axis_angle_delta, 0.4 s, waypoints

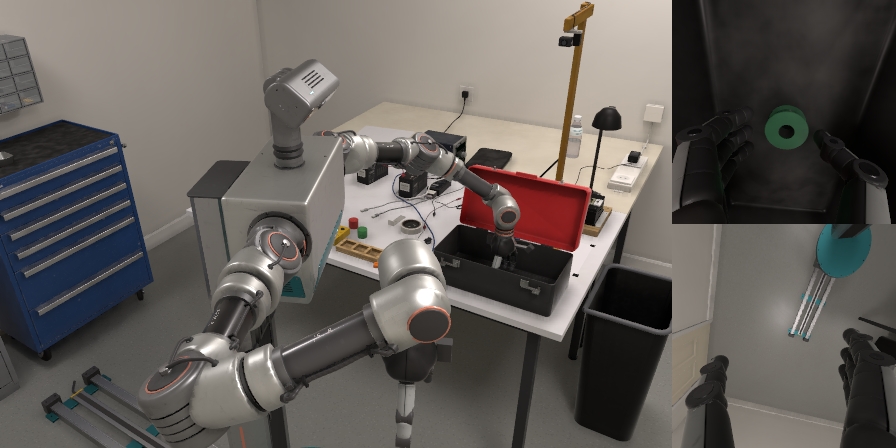R 358 -514 507, 0 0 -100, 0 100 0, 126, tips 0 -75 145, 23 74 147, 0 74 147, -23 74 147. L 566 566 43, 1 3 -100, -39 -92 -3, 69, tips 0 43 145, 23 -42 146, 0 -43 147, -23 -43 147. Base. Camera 410 -1140 1167, -20 85 -49, 98 20 -5

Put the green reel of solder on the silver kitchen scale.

right position: 0.0 0.0 0.0
left position: 0.0 -0.1 -1.5; rotation: 0.52 -0.80 -0.30 0.2; gripper: 5.9; thumb: 0.0 -0.8 0.0; index: 0.0 0.5 0.0; middle: 0.0 0.5 0.0; ring: 0.0 0.4 0.0
base: 0.0 0.0 0.0
